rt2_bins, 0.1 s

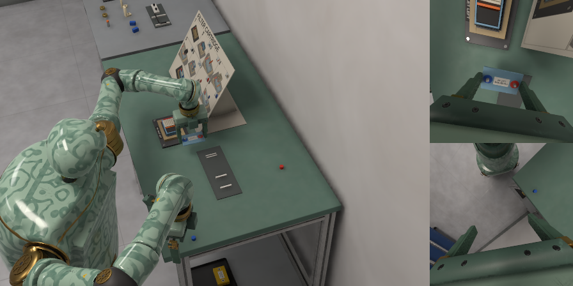R 410 -40 207, 0 0 -100, 0 100 0, 110. L 304 485 78, 1 0 -100, 88 47 0, 79. Base. Camera 739 -895 1461, -18 69 -70, 98 21 -5

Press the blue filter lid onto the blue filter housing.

0 128 128 128 128 128 128 0 121 134 128 128 129 156 91 128 128 128
